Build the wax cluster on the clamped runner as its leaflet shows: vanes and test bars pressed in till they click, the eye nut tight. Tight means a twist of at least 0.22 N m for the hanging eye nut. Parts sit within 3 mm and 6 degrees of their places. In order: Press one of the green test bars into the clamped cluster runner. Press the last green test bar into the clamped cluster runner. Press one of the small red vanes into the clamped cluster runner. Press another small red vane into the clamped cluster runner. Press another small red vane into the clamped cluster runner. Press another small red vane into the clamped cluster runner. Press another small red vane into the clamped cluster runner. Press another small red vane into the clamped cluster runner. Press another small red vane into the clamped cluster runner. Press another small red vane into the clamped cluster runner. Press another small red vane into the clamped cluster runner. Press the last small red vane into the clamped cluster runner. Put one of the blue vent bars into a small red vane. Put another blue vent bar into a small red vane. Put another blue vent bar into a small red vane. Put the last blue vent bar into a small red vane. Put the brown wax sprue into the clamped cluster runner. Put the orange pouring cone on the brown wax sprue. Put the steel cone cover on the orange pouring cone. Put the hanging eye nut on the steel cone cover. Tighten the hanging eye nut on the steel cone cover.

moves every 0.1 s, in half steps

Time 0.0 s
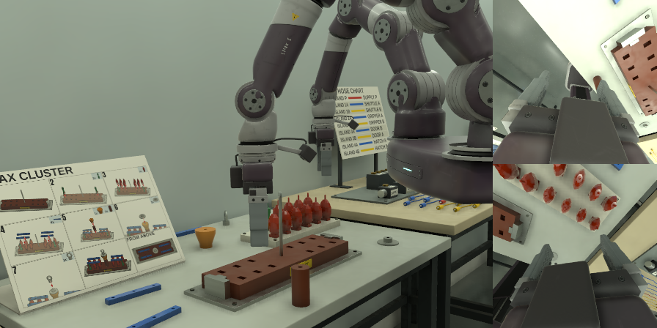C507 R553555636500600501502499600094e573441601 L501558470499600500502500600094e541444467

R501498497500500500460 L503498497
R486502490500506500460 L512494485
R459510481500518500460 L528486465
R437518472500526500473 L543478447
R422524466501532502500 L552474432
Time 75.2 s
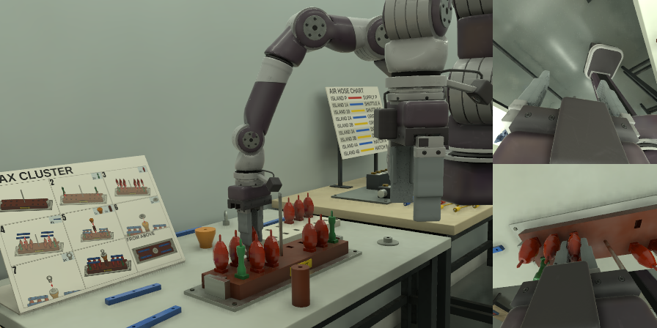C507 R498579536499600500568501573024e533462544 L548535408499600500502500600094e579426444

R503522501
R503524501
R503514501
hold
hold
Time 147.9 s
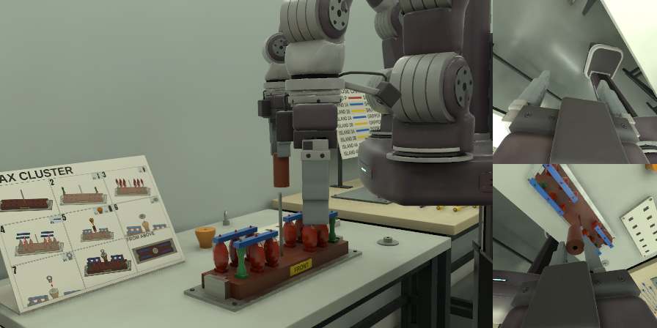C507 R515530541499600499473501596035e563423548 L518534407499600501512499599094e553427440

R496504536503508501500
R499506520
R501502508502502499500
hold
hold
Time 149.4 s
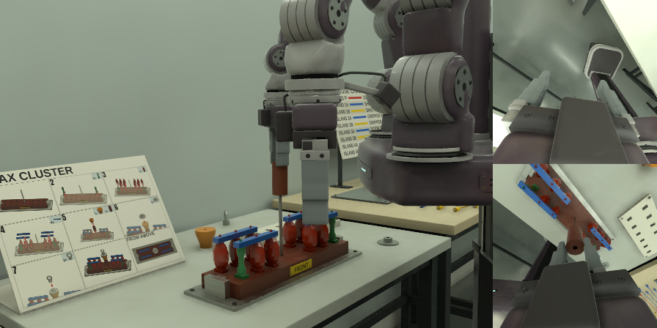C507 R515536544497600500476500597035e560425549 L518534407499600501512500599094e553427440

R501532502
R501566502
R498590501
R498602501
R501606502
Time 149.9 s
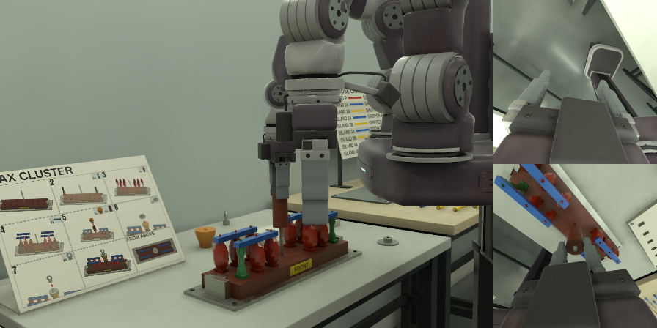C507 R515558544498600500476500597035e544434547 L518534407499600501512500599094e553427440

R503600501
R503576501
R503548501
R503522501
hold
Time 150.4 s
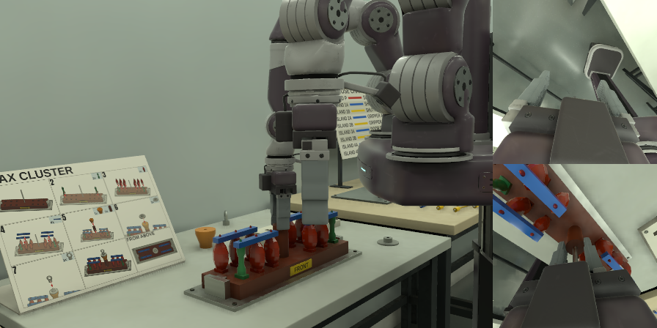C507 R515572544497600500476500597035e531448546 L518534407499600501512500599094e553426440

R503502501
hold
R503502501500500500540
R503502501500500500540
R503502501500500500540
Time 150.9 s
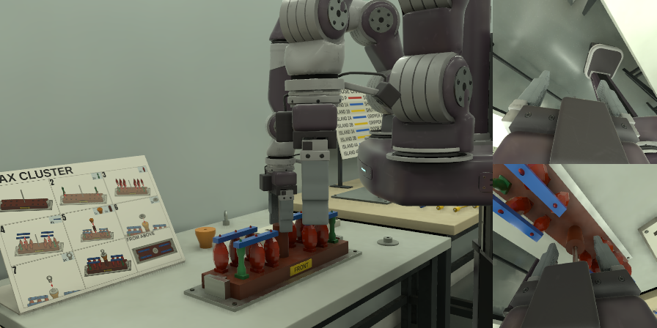C507 R515572544497600500476500597077e531448546 L518534407499600501512500599094e553427440

hold
R501498502
R493480505500502500500
R483464510500504500500
R469466520500508500500
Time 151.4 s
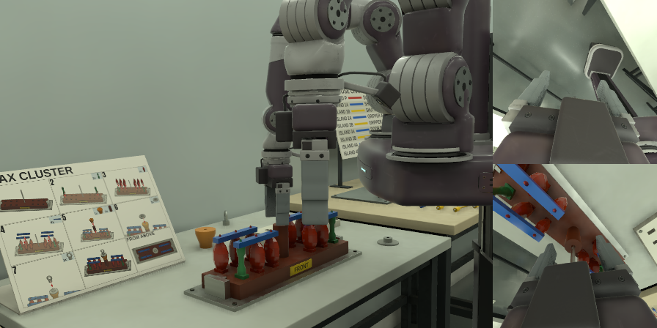C507 R512568546497600500478500598080e533445547 L518534407499600501512500599094e553427440

R456478531500512500500
R441494542499516498500
R429506551500518500500
R425516558500520500500
R427522564502522499500
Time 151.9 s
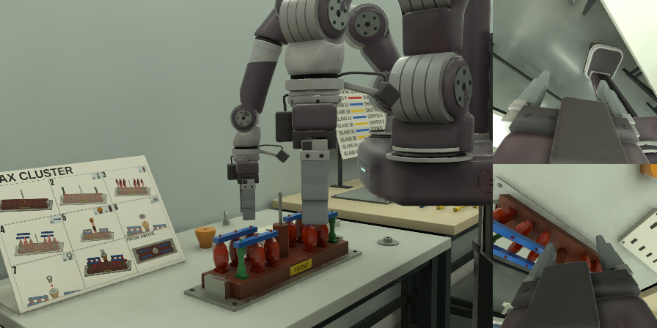C507 R494568559499600499495501600080e527448555 L518534407499600501512500599094e553427440

R431524569502522499500
R434524572501522502500
R440526577501522502500
R445526579501522502500
R450526581503522501500
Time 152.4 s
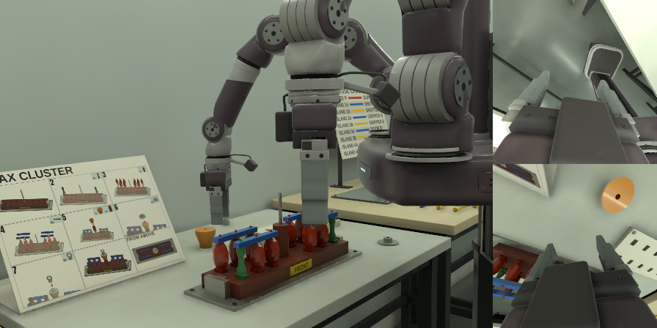C507 R477575580499600499516501599080e518462568 L518534407499600501512500599094e553427440

R453524583503522501500
R457522583501520502500
R464522579501518502500
R473518567503516501500
R481514554503512501500
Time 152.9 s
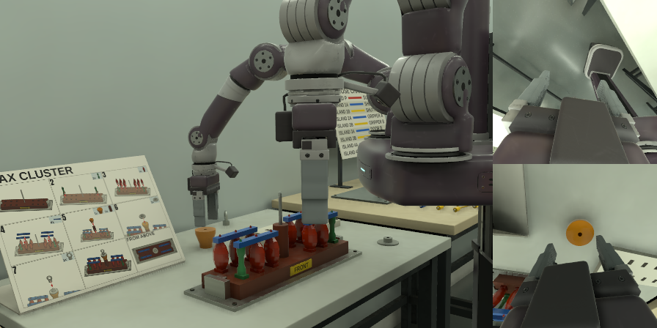C507 R467581600500600499533501595080e513476580 L518534408499600501512500599094e553427440

R492508531501508502500
R499502509
hold
hold
hold
hold
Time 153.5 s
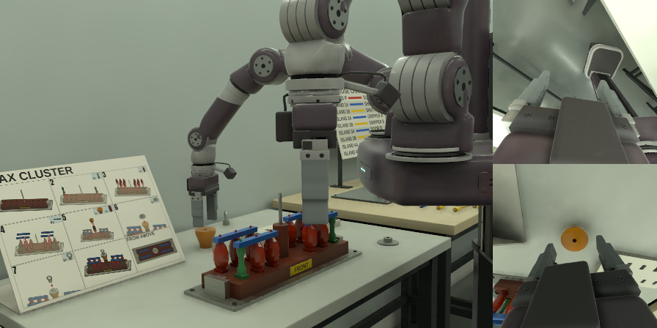C507 R466582603499600500535501594080e513479582 L518534407499600501512500599094e553427440

R501498497
hold
hold
hold
R502520499
R503542501502500499500
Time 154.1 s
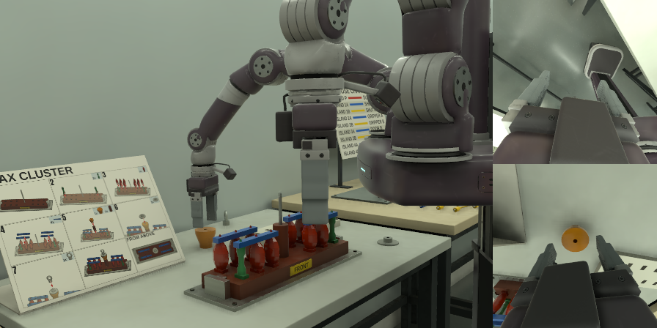C507 R466584602499600500535501594080e513480582 L518534407499600501512500599094e553426440

R501542502
R500528500
R502514499
hold
hold
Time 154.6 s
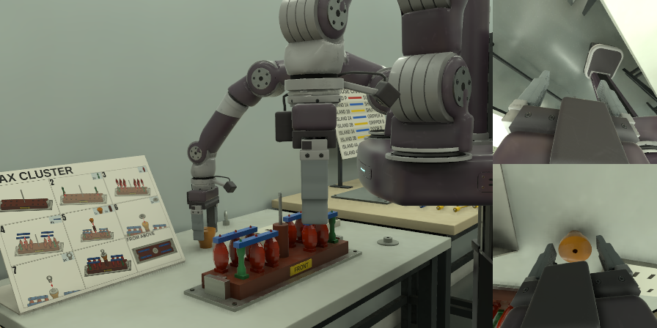C507 R466591603499600500535500594080e512486582 L518534408499600500512500599094e553426440

hold
R502498499500500500460
R502498499500500500460
R502498499500500500460
R502498499500500500490
